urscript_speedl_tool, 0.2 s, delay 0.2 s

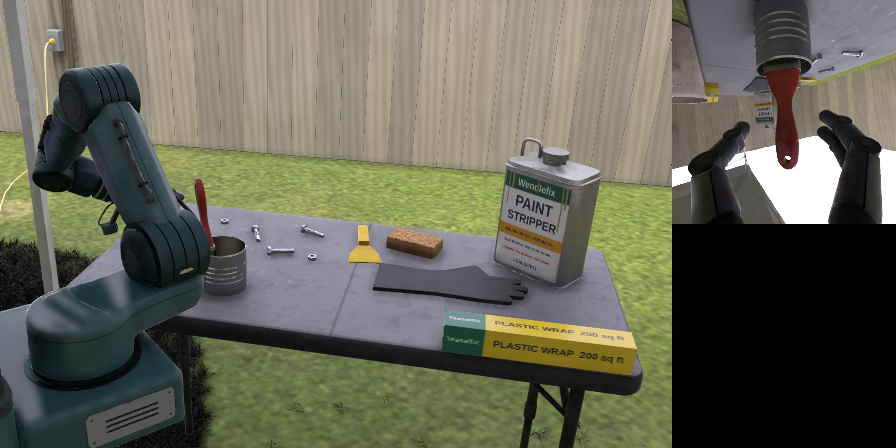R -262 524 1231, 81 46 36, -39 -3 92, 69, tips 0 -42 122, 10 41 123, -10 41 123. Camera 696, 2 40 92, 100 -4 0

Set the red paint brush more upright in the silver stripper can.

speedl(in_tool([-0.002, -0.001, -0.116, 0.00, 0.00, 0.00]), a=5)
rq_move(46)
set_thumb([0.000, -0.015, 0.000])
set_index([0.000, 0.015, 0.000])
set_middle([0.000, 0.015, 0.000])
